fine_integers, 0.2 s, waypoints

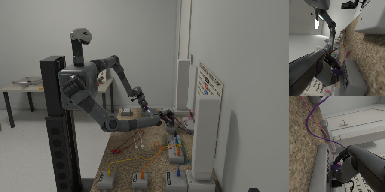R 660 158 55, 73 9 -67, 24 90 38, 6, tips 15 31 123, 25 64 125, 6 44 73, -13 41 65. L 460 388 53, 58 -41 -70, 16 90 -40, 2, tips 9 -34 122, 25 -60 125, 6 -45 64, -14 -43 56. Base. Camera 498 -1399 808, -3 94 -34, 100 3 0
65973,15776,5542,4807,22840,3291,648,1530,3080,12285,2504,6394,12480,560,4364,7263,-1325,4137,6469,45994,38817,5252,361,24298,-5769,183,880,-3442,12187,2469,-6044,12549,560,-4505,6356,-1359,-4314,5628,0,0,0

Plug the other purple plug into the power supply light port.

66039,15738,5519,4807,22826,3260,1123,1730,2780,12385,2504,6594,12480,560,4337,7472,-1325,4037,6970,46031,38817,5203,359,24295,-5759,958,1280,-2641,12187,2569,-6644,12449,560,-4405,6756,-1359,-4114,6028,8,0,3
